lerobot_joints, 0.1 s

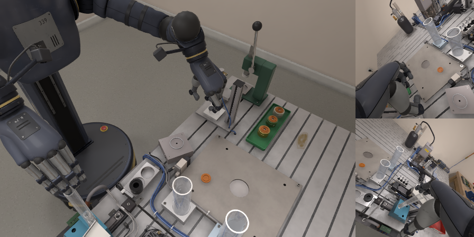R joints 78 44 -46 107 59 -103 46, 562 -224 287, 0 0 -100, 100 0 0, 96, tips 15 -12 123, 21 106 124, 4 106 125, -13 107 122, -28 104 102. L joints 68 28 -44 89 45 -91 29, 651 156 203, 0 0 -100, -98 17 0, 26, tips 16 -18 107, 16 -75 107, 6 -43 74, -10 -40 66, -21 -39 59. Torso joints 630. Camera 902 -278 722, -41 51 -76, 78 63 1
{"right_j1.pos": 77.5, "right_j2.pos": 44.2, "right_j3.pos": -46.0, "right_j4.pos": 107.1, "right_j5.pos": 59.0, "right_j6.pos": -103.0, "right_j7.pos": 45.7, "right_grip.pos": 100, "right_thumb_x.pos": 15.0, "right_thumb_y.pos": -12.0, "right_thumb_z.pos": 123.1, "right_index_x.pos": 21.1, "right_index_y.pos": 105.6, "right_index_z.pos": 124.2, "right_middle_x.pos": 4.0, "right_middle_y.pos": 106.2, "right_middle_z.pos": 125.3, "right_ring_x.pos": -12.5, "right_ring_y.pos": 106.7, "right_ring_z.pos": 121.6, "right_little_x.pos": -28.2, "right_little_y.pos": 104.4, "right_little_z.pos": 102.2, "left_j1.pos": 67.8, "left_j2.pos": 27.7, "left_j3.pos": -43.8, "left_j4.pos": 88.6, "left_j5.pos": 45.2, "left_j6.pos": -91.2, "left_j7.pos": 29.4, "left_grip.pos": 27, "left_thumb_x.pos": 16.0, "left_thumb_y.pos": -18.0, "left_thumb_z.pos": 107.1, "left_index_x.pos": 16.3, "left_index_y.pos": -74.6, "left_index_z.pos": 107.3, "left_middle_x.pos": 6.1, "left_middle_y.pos": -43.5, "left_middle_z.pos": 74.1, "left_ring_x.pos": -10.2, "left_ring_y.pos": -40.2, "left_ring_z.pos": 65.7, "left_little_x.pos": -21.3, "left_little_y.pos": -39.4, "left_little_z.pos": 59.3, "t1.pos": 629.5}

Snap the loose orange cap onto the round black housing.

{"right_j1.pos": 76.1, "right_j2.pos": 49.4, "right_j3.pos": -43.2, "right_j4.pos": 108.4, "right_j5.pos": 61.9, "right_j6.pos": -102.4, "right_j7.pos": 42.7, "right_grip.pos": 100, "right_thumb_x.pos": 14.9, "right_thumb_y.pos": -11.9, "right_thumb_z.pos": 123.1, "right_index_x.pos": 21.1, "right_index_y.pos": 105.6, "right_index_z.pos": 124.3, "right_middle_x.pos": 3.9, "right_middle_y.pos": 106.2, "right_middle_z.pos": 125.3, "right_ring_x.pos": -12.6, "right_ring_y.pos": 106.7, "right_ring_z.pos": 121.6, "right_little_x.pos": -28.2, "right_little_y.pos": 104.3, "right_little_z.pos": 102.2, "left_j1.pos": 67.5, "left_j2.pos": 22.1, "left_j3.pos": -46.4, "left_j4.pos": 80.0, "left_j5.pos": 42.8, "left_j6.pos": -84.8, "left_j7.pos": 26.2, "left_grip.pos": 28, "left_thumb_x.pos": 15.9, "left_thumb_y.pos": -18.0, "left_thumb_z.pos": 106.1, "left_index_x.pos": 16.1, "left_index_y.pos": -75.4, "left_index_z.pos": 107.6, "left_middle_x.pos": 6.0, "left_middle_y.pos": -43.5, "left_middle_z.pos": 74.0, "left_ring_x.pos": -10.3, "left_ring_y.pos": -40.2, "left_ring_z.pos": 65.7, "left_little_x.pos": -20.9, "left_little_y.pos": -39.4, "left_little_z.pos": 59.1, "t1.pos": 629.6}
